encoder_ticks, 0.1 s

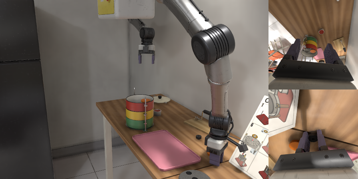R joints 12 55 -79 73 47 -29 -80, 214 -451 16, -1 0 -100, -87 -50 1, 24. L joints 68 63 -122 136 47 -59 -40, 233 250 304, -8 -11 -99, 82 -57 0, 70. Torso joints 622. Base. Camera -415 -1140 562, 36 89 -27, 93 -38 -1
2181,2670,1150,2882,2584,1717,1136,24,2819,2764,660,3599,2583,1372,1596,70,622,0,0,2048

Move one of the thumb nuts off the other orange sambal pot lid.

2181,2668,1149,2879,2585,1717,1136,42,2819,2764,660,3600,2584,1372,1596,70,622,0,0,2048
